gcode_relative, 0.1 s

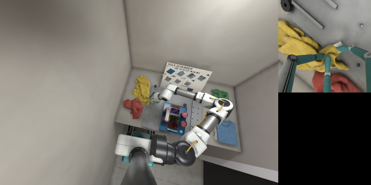R 465 -39 834, 21 39 -90, -97 1 -22, 26, tips 0 -5 199, 38 24 201, 4 7 195. Base. Camera 46 0 1903, 40 7 -92, 16 -99 -1

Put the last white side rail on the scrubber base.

G91 G1 X0.0 Y0.0 Z0.0 A0.0 B0.0 C0.0 S29.7
M100 (index) 4.1 1.6 -1.1
